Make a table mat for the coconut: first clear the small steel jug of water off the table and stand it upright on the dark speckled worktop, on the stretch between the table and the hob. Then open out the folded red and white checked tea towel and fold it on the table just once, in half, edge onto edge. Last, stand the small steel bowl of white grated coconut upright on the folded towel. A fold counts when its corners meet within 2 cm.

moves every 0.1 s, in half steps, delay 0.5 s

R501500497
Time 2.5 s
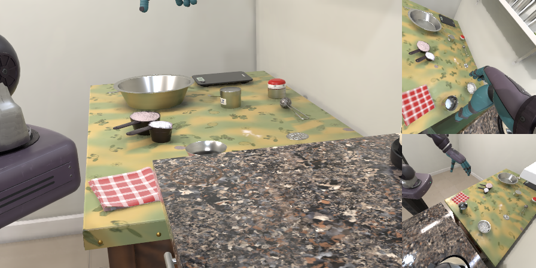C518 R479520512500600500556500583096t515488623i521606624m504606625r487607622l472604602e416446419

hold
Ri501500500r500489501l500498501
Ri502500500m501500500r500458494l502476507
Ri502500500m502500500r502437467l506446496
Rm502500500r503449447l507439468
Rr502476456l505461455
Rl501489465
Rr500500496l500501484
Rr500500498l500501494
R501506497r500501496l501500497
R505520497500502500500
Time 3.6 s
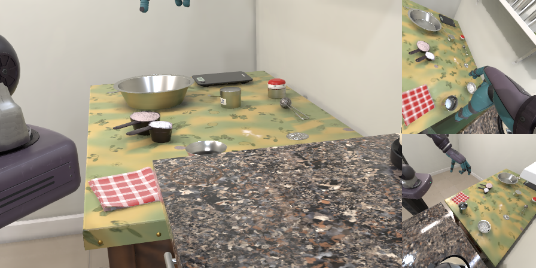C518 R479520512500600500556500583096t515488623i523605624m505606625r488551603l476563606e416446419

R513546494500504500500r500500498
R523576492500506500500r500500499
R530602488500508500500
R534620487500510500500
R537628485500510500500
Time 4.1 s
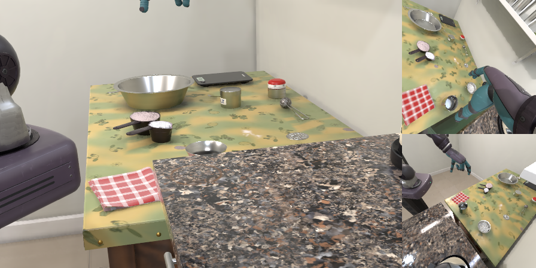C518 R479521512500600500556500583096t515488623i523606624m506606625r490539568l478539561e416446419

R537632485502510499500
R539632484502510499500
R538632482502512499500
R538628482500512500500
R534622482500510500500
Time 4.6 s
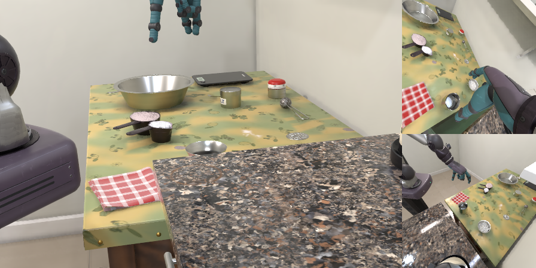C518 R484537511500600500560500580096t515488623i523606624m506606625r490540566l479539560e420445427

R527600487500508500500
R520572491502506499500
R511542495
hold
hold
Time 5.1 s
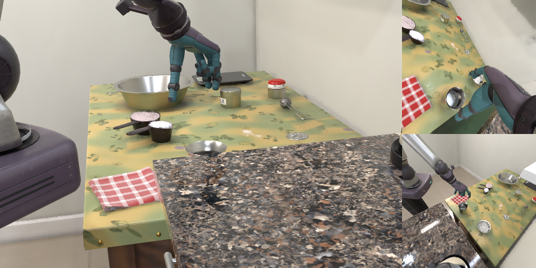C518 R492565508500600500566500575096t515488623i523606624m506606625r490540566l479539560e436448443

hold
hold
hold
hold
R498498496
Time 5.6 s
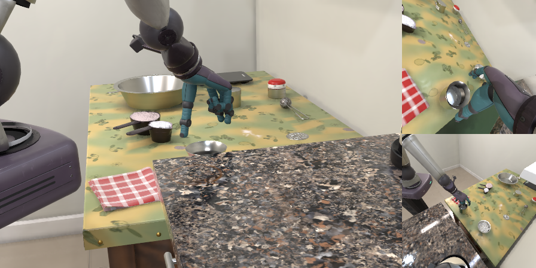C518 R496581507500600500569500572096t515488623i523606624m506606625r490540566l479539560e453454447

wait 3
R499508498
R499520498
R499538498
R499550498
R499560498
R499560498
R499552498
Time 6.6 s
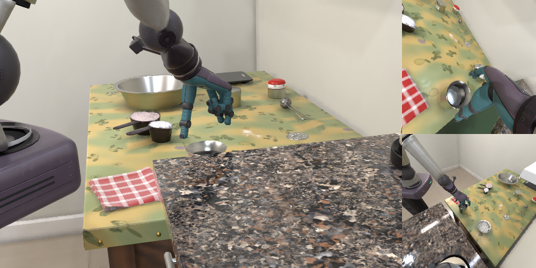C518 R496581507500600500569500572096t515488623i523606624m506606625r490540566l479539560e454454446

R497538499
R498522496
hold
R499502498
hold
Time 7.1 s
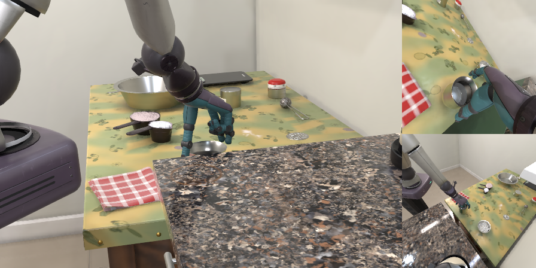C518 R496593507500600500569500572096t515488623i523606624m506606625r490540566l479539560e464460450

Rt500505501i500492501m500494500
Rt500512501i500485501m500488500
Rt500512501i501488501m500488500
Rt500513500i500503500m500488500
Rt500502500m500488500
Rt500498500m500488500
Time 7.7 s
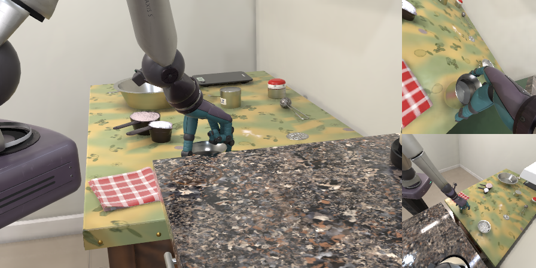C518 R496597507500600500569500572096t515488623i523605624m506606625r490540566l479539560e469464451

Rt500505501i500492501m500501500l500500499
Rt500518500i500489501m500499499r500500497l500500498
Rt501527499i500487501m500496499l501500497
Rt501524499m500492499r500500497
Rt501521499i499487501m500488499r500500497l501501497
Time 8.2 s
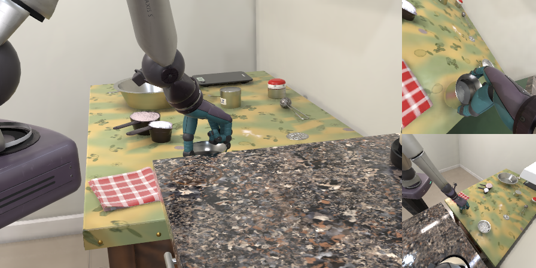C518 R496597507500600500569500572078t515501624i524601625m506588625r490540566l479539560e469464451

Rr500500497
Rr500500497l500500498
Rr500500497l500500498
hold
Rr500501497l500501498
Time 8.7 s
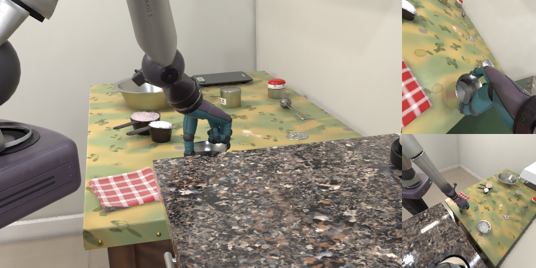C518 R496597507500600500569500572069t515508624i524595625m506588625r490540563l479539557e469464451

hold
R499494498500502500500
R499484498r500501499l500501498
R499464498500504500500
R499440498500506500500
R499416498500510500500r500502499
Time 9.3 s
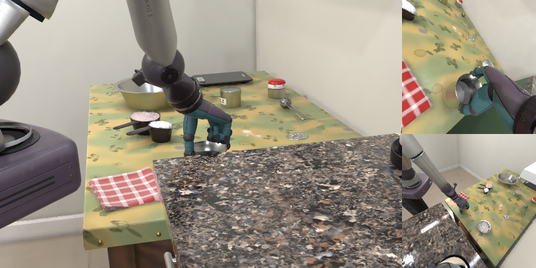C518 R496597507500600500569500572068t515507624i524594625m506588625r490540559l479540553e469464451

R499394498499514498500
R499390498500514500500
R499402498500512500500
R501420497502510499500
R501430497502508499500
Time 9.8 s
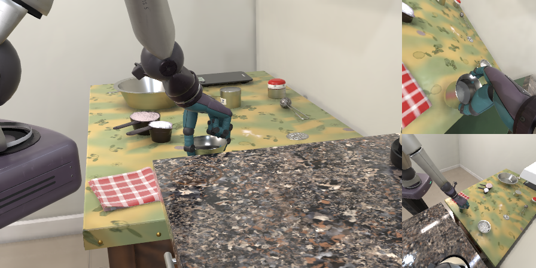C518 R496592506500600500571500571068t515508624i524594625m506588625r490541557l478541551e464461451

R505428491500510500500
R508418479500514500500e410490491
R515410465500516500500e427486465
R525412440500520500500e449484442
R538422419500522500500e468486431
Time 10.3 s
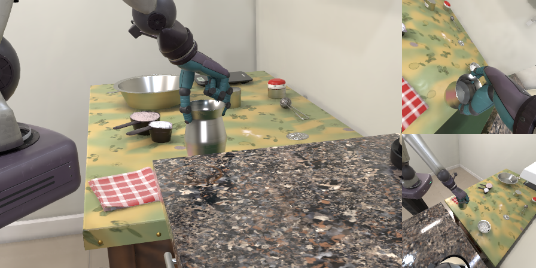C518 R496572506500600500577500564068t515508624i524594625m506588626r490543556l478541551e437450451

R545442400500522500500
R548464390500520500500
R550482383498518501500
R551492382497516499500
R551496380499516498500t502520499i498488501m500488498
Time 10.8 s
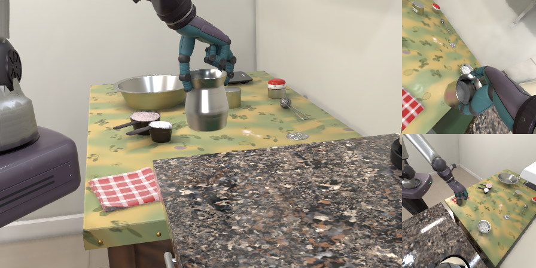C518 R498556502500600500582500557068t515508624i524594625m506588626r490543556l478541551e420447447

R550498383500516500500
R550498383500516500500
R550498384500516500500
R551498382499516498500
R550500384499518498500
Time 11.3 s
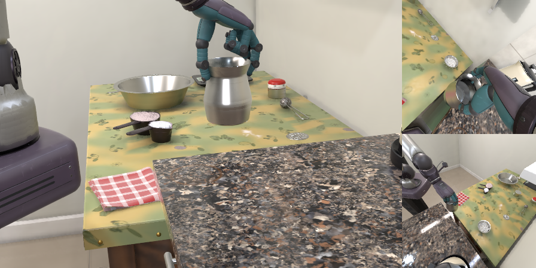C518 R508548479500600500590500544068t515508624i524594625m506588626r490543556l478541551e419445433

R548504390497516499500
R543512401498516501500
R531528424
R521540449500506500500t500521499m500489498
R509542472
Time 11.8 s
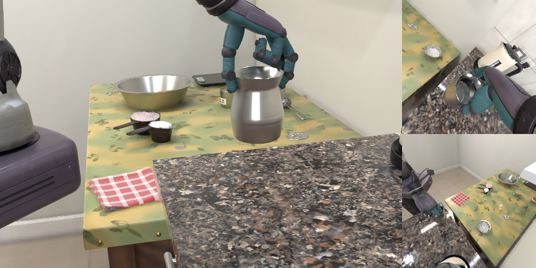C518 R518548454500600501594500533068t516507624i523594625m506587625r490543556l478541551e422445434

R503536488
hold
R499508498
hold
hold
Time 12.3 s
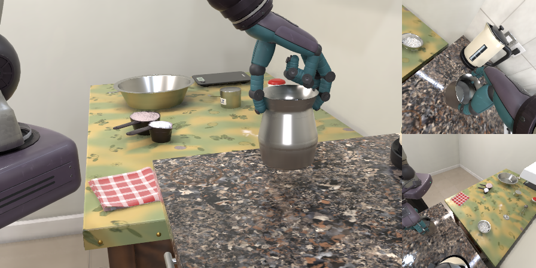C518 R527552435499600500597501524068t516507624i523594625m506587625r490543556l478541551e433447442

hold
R497500499
R497504499
R499508498
R499512498t499520499i500489501
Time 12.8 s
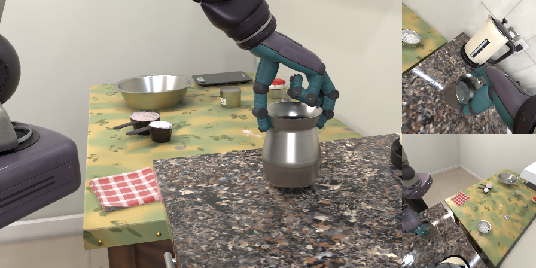C518 R527557434500600500597500523068t516507624i523594625m506587625r490543556l478541551e437448443

R499512498
R498512501
R499512498
R497496499
hold
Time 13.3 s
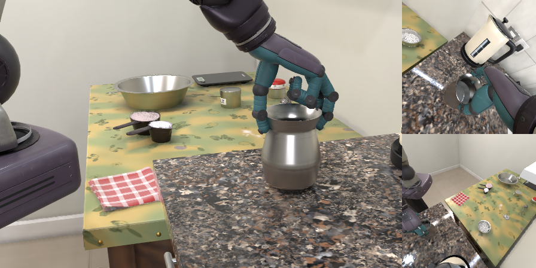C518 R527558434500600500597500523068t516507624i523594625m506587625r490543556l478541551e438448443

Rt502521499i498489501
hold
hold
hold
R500500500
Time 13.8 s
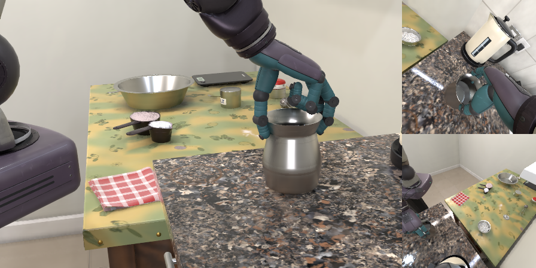C518 R527559433500600500597500523068t514507624i524593625m506587625r490543556l478541551e440449444

R500506500t501516500i499492501m500491499
Rt500505500i500497501m500497500
Rt500499500i500501500m500501500
Rt500497500i500503500m500503500
Rt500496500i500504500m500505500
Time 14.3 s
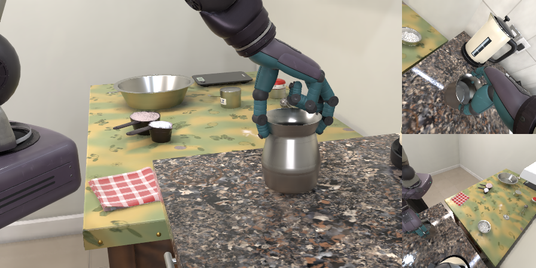C518 R527559434500600500597500523068t515507624i524593625m506587625r490543556l478541551e439449444

Rt500484499i500511499m500518500r500500503l500499504
Rt500482498i500510498r500499504l500499503
Rt500487498i499507498r500498507l501498506
Rt500497500r500499504l500500503
Rr499501503l500500503
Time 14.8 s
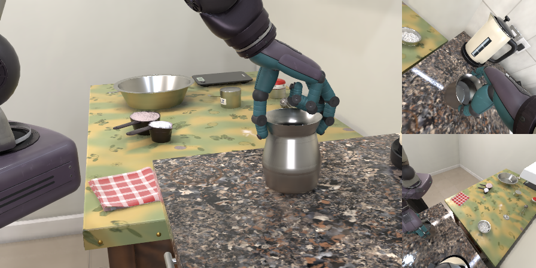C518 R528560434500600500597500523074t515504624i524596625m506589625r490543556l478541551e440449444

Ri500502499r500500502l500500502
Rr500500502
hold
Rr500499501l501500501
Ri501502499r500499501
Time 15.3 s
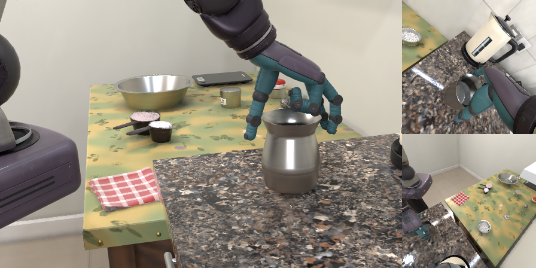C518 R527560434500600500597500523096t515486622i523606624m506607625r490541562l478540556e440449444

hold
Rr500500501l500500501
Rr500500501
Ri500503499
R499494498
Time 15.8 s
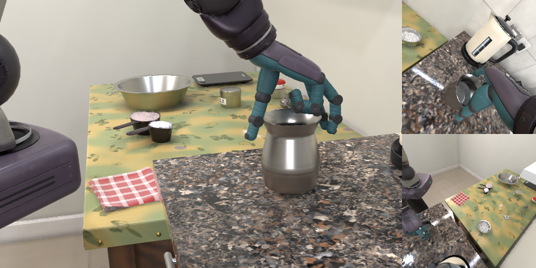C518 R527560434500600500597500523096t515487623i523606624m506607625r490541565l478540558e440449444

R499482498i500503499
R497456499i500501500
R496426502i500499500
R487418510t500514502i500487502m500488500
R471438524i500484501
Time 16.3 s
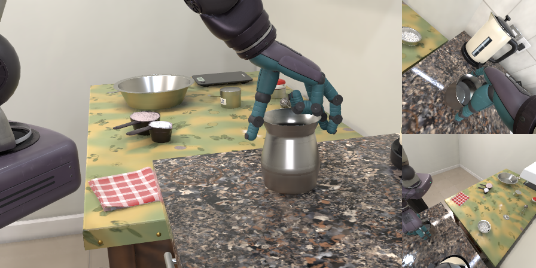C518 R527560434500600500597500523096t515487623i524605624m506607625r490541566l479539560e440449444

R457462535500498500500t500514501i500485501m500488500
R448482546i500488500m500488500
R439496554i500487500m500488500
R433506564500498500500i500488500m500488500e452504410
R423512573500496500500t500501498i500488500m500488500e455506435
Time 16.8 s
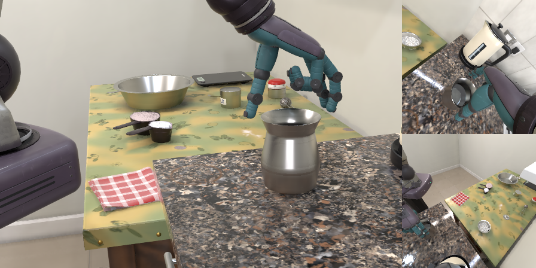C518 R527550434500600500597500523096t515490623i524604625m506604625r490540566l479540560e431447440

R413516579500496500500t500508499i500495500m500489500
R406518587500496500500t500510500i500496500m500495500
R402520589502496499500t500511500i500498500m500496500
R403524591500496500500t500502500i500499500m500499500
R403530591500496500500t500505499i500496499m500495499r500500499l500500499
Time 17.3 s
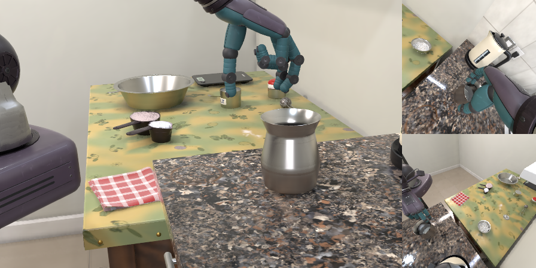C518 R515546445500600500597500525062t515505625i524580625m506583625r490540566l479540560e418445422

R407538589500496500500t500505500i500499500m500499500r500499500l500499500
R408546586503494501500
R410556583t500502500m500501500
R411564580503496501500t500509499i500496500m500496499r500501498l501501499
R417572578503496501500t500502500i500501500m500501500r500501500l501500500
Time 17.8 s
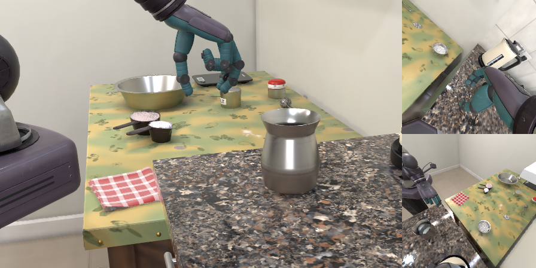C518 R496550463500600500596500528042t515515625i524573625m506573625r490540566l479540560e409447415

R420578574501496502500
R425586572501496502500
R430592567503496501500t500498500i500501500
R433598564503496501500
R434600561503496501500
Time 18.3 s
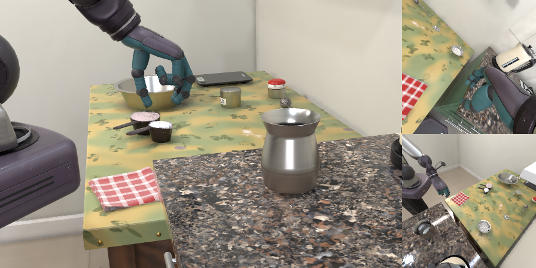C518 R476560481501600500595499531034t515521624i524571625m506571625r490540566l479539559e413446421

R434600561503496501500
R434600559502496499500
R435596556502496499500e532590646
R438590553502496499500
R449574543
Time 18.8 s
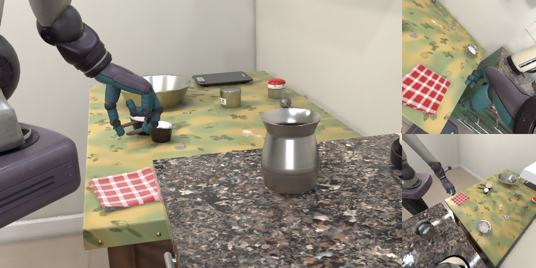C518 R460579496500600499594500534036t515522624i524572625m506572625r490540566l479539560e433448446

R465554529
R481532515501498502500
R492514506
hold
hold
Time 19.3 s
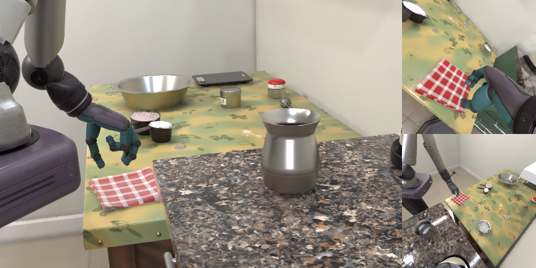C518 R446600509501600500593500537036t515521624i524572625m506572625r490540566l479539560e443465479

hold
R502504499
R502512499
R503526501
R503534501
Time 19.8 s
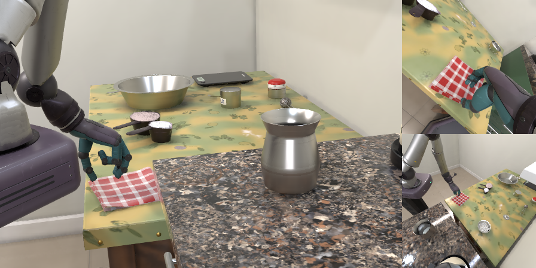C518 R441607514500600500592500538036t515521624i524572625m506572625r490540566l479539560e443473488

R503534501
R501526497500502500500
R501514497
hold
hold
hold
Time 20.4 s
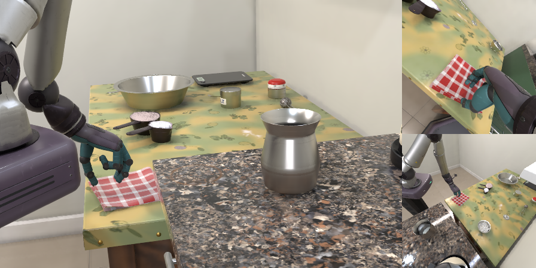C518 R442611514500600500592500538036t515521624i524572625m506572625r490540566l479539560e443476491

R499502498
R499504498
R501506497
R501506497
R501506497
R499508498
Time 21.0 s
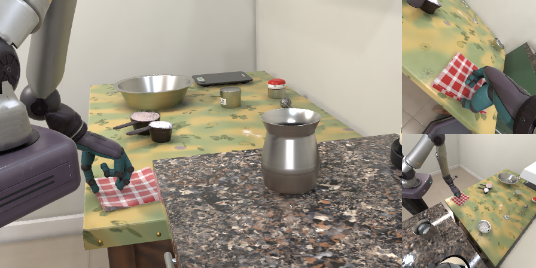C518 R442615514500600500593500537036t515521624i524572625m506572625r490540566l479539560e444480493

R499508498
R501498497
hold
hold
hold
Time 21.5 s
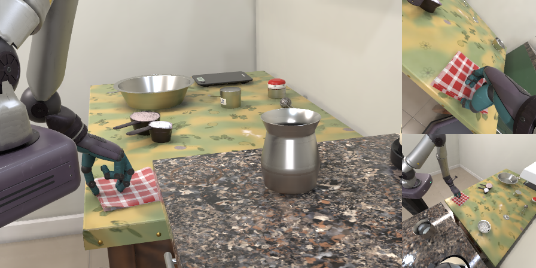C518 R442616514500600500593500537036t515521624i524572625m506572625r490540566l479539560e444481494

hold
hold
R499500498
R500500509
R498500521501502502500
R499500536501504502500
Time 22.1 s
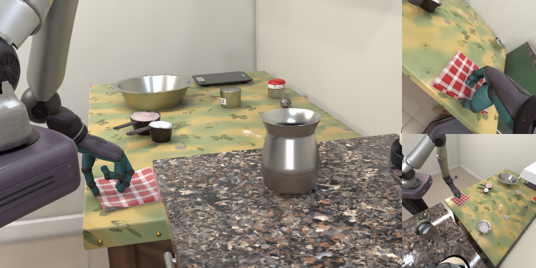C518 R442616514500600500593500537036t515521624i524572625m506572625r490540566l479539560e444481494

R498500547500506500500
R498500554500506500500
R499500555500508500500
R499500555500508500500
R499500555500508500500m501500500
R497500556501506502500
R498500558501506502500m501500501
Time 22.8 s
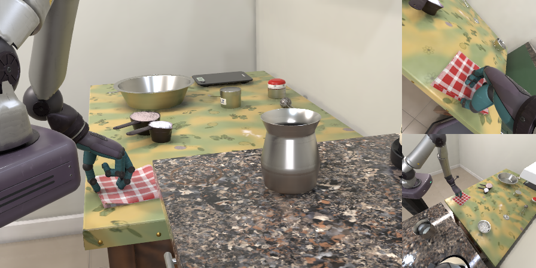C518 R442616519499600500593500536036t515521624i524572625m506572625r490540566l479539560e443482495

R498500558501506502500
R497500556500508500500i500500501
R497500556500508500500
R499500555500508500500
R499500555501506502500m500501500
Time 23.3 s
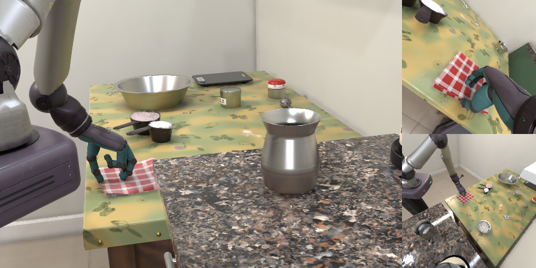C518 R441616532500600500595500530036t515521624i524572625m507572625r490540566l479539560e442484497

R499500555501506502500
R499500551501506502500m499501500
R498500543500506500500i501501499
R499500527
R500500513m500501500
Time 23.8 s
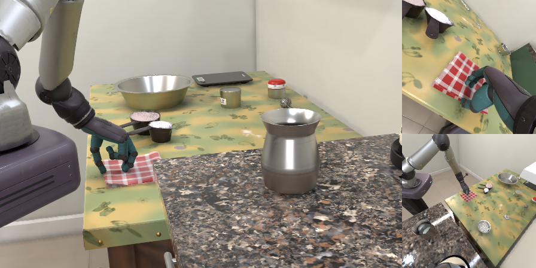C518 R441616545499600500597501525035t515521624i523571626m507572626r490540566l479539560e442488500

Ri500501500
hold
hold
hold
hold
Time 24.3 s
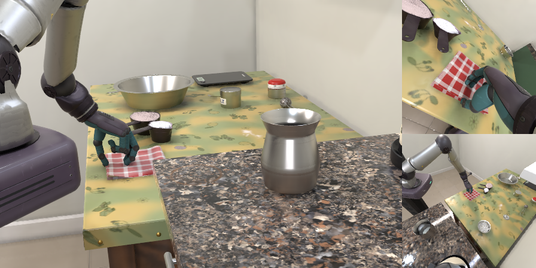C518 R440616555499600500598501521036t515521624i524572625m506572625r490540566l479539560e441492502

Rt500503500i500498500m500497500
R501500497t500504500i500499500m500498500
Rt501509499i499496500m500496499r500500497l500500498
Rt501514497i499493499m500493498l500500497
Rt501513497i499493499m500493498l501500497
Ri500494499m500495499r500500497l501500497
R501500497t500501500i500498500m500498500
R501502497t499497501r500500497l500500497
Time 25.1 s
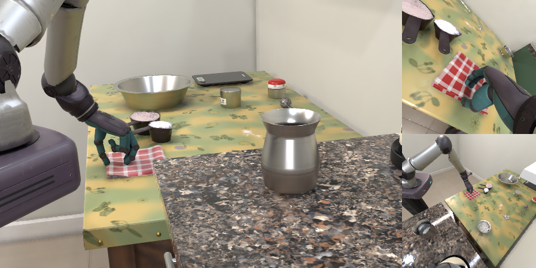C518 R440616556499600500598501521033t515523624i524571625m506571625r490540566l479539560e441493503

Rt499495502i500501501m500500501r499500497
R499502498m500501501r499501498l500501499
Rm500500501
Rt500501500i500499500l500501500
R501500497m500499500r500501501l500501501
Rt500506499i500497500m500497500
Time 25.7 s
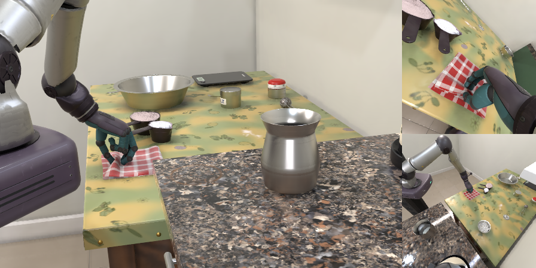C518 R440616556499600500598501521013t516535622i523564624m506563624r491540560l479539554e441493503

Rt501510497i500495499m500495498r500501499l500501499
Rt501510497m500495498r500501497
Rt501507498i500495499m500496499l500501498
Rr500501498l500501498
R499500498m500498500r500501498
Rt500504499i499497499m500497499
hold
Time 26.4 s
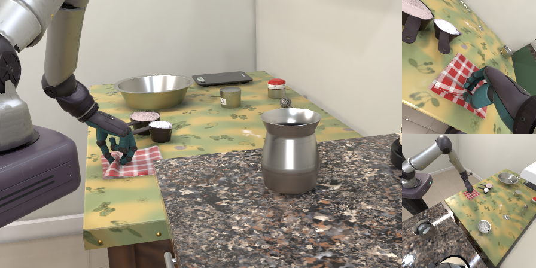C518 R440616556499600500598501520008t516538622i523561625m506560624r490542560l478541554e441493503

Ri499497499
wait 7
R503492497
R505484497
R509468500i500497499
R512456501t500505499m500497500
R512456501
R511466499i500496499
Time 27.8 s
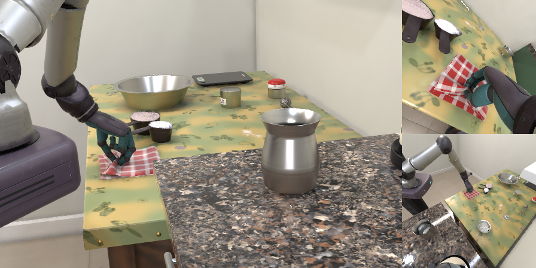C518 R440617556499600500598501521000t516543621i523557624m506556623r490543556l478542551e441493503

R505480497t500506498m500496499
Ri499495499
Ri499495499
Rt500507498
Rm499496498
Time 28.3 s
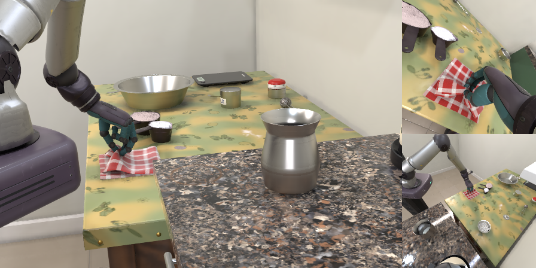C518 R442610556499600500598501520000t516543622i523557624m506556624r490543556l478542551e442489500

Ri499495498
R506494499t500508497m500495498
R516488501
R537474505
R561458507
R582444511e541474466
R594434512e546472461
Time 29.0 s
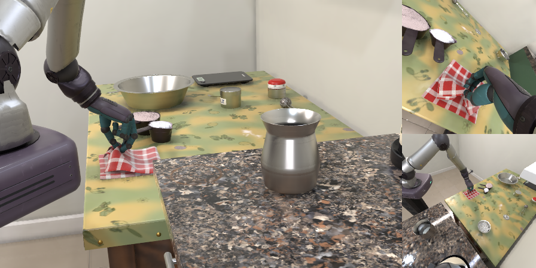C518 R443608556499600500598501521000t516543622i523556625m506555624r490543556l478542551e442487499

R603440514500502500500e547480463
R611454517e546490470
R616482517e547510483
R616510517e547528496
R610534515e545542506
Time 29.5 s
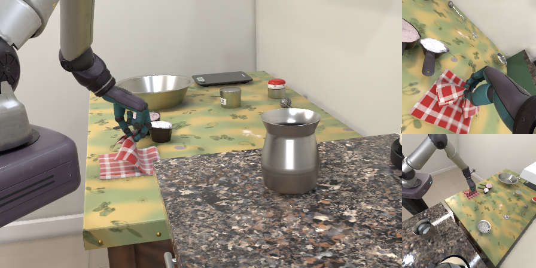C518 R453601558499600500598501520000t516543623i523556624m507555624r490543556l478542551e446483495

R601550513e543554513
R589554512502502499500e538556516
R579556510e533558515
R570554510e529556515
R565554508e526556514
